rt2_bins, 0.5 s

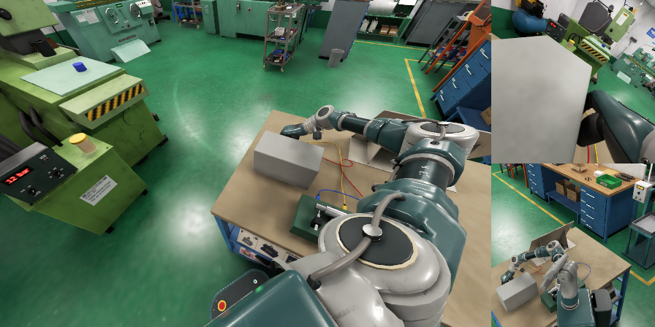R 490 -469 50, 2 16 -99, 80 59 11, 8, tips 13 34 124, 23 58 125, 7 57 125, -10 43 56, -22 42 51. Base. Head -30 52. Camera 119 -46 616, 53 -30 -79, -50 -87 0

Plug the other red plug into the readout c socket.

0 127 130 128 128 128 128 255 130 132 125 128 126 127 128 125 126 128 128 128 128 128 128 128 128 128 128 128
